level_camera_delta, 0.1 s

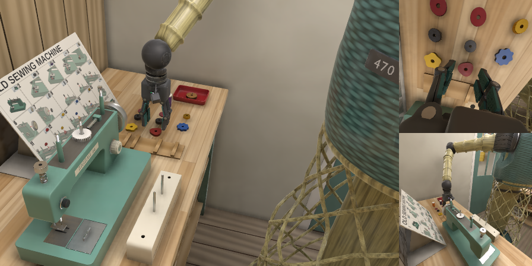R -89 643 961, 0 100 0, 98 0 -22, 54. Base. Camera 694, 5 58 81, 100 -9 0

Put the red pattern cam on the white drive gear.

R500515500500500500500 B500500500
